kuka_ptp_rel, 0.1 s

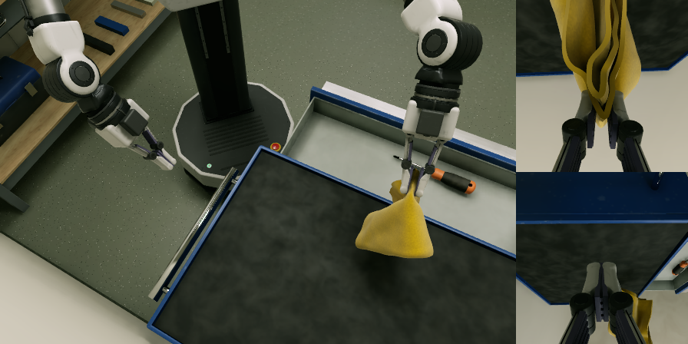R joints 142 8 95 41 -33 -86, 660 -210 1117, 37 42 -83, -74 67 0, 0. L joints 117 0 37 29 -45 -56, 868 179 1173, 60 -34 -72, 61 78 14, 9. Torso joints 700. Camera 1087 -117 1766, -47 9 -88, 28 96 -5

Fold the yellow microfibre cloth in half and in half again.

L: GRIP(5.3)
